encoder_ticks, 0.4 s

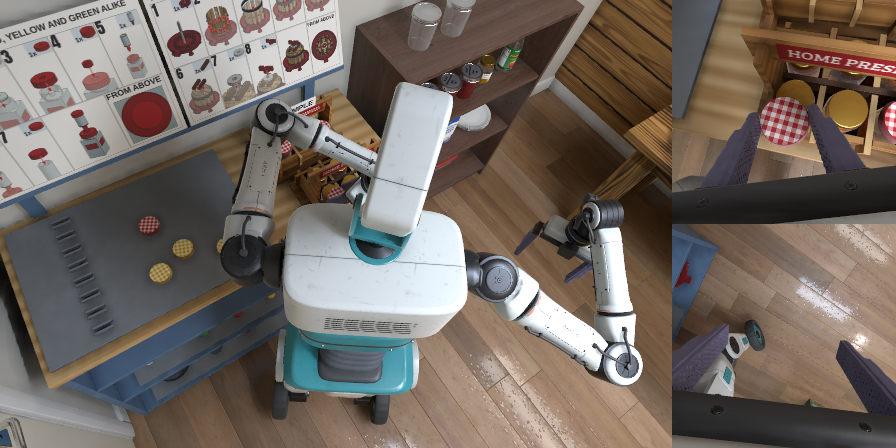R joints -60 56 82 132 -90 114 -140, 190 -484 1008, 0 0 -100, -50 -86 0, 128. L joints 100 0 -107 105 85 -101 158, 386 52 956, 28 43 -86, 82 -58 -2, 57. Torso joints 400. Base. Camera -311 116 2054, 48 -5 -88, 4 -100 8
1367,2688,2985,3553,1020,3345,453,128,3183,2050,832,3247,3012,904,3846,57,400,0,0,2048

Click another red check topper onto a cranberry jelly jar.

1366,2685,2981,3552,1017,3341,449,128,3180,2052,807,3193,2998,909,3833,47,402,0,0,2048
